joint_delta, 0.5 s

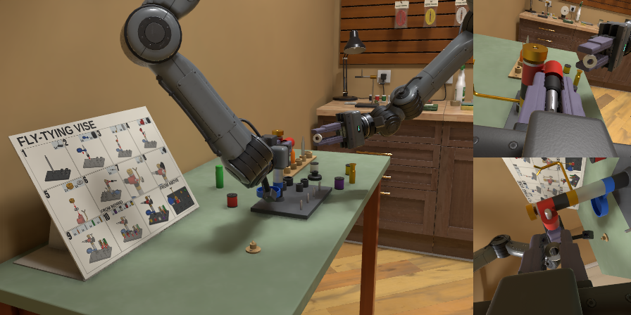R joints 24 43 -95 91 0 35 118, 221 2 175, -2 99 -12, -12 -12 -99, 21. L joints -8 44 -90 86 60 36 35, 187 121 168, 71 -70 0, -70 -71 0, 19. Torso joints 707. Base. Camera -839 594 424, 92 -32 -24, -33 -94 -3

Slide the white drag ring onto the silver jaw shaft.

R500500500500500500500494 L502497501500498498498481 B500500500
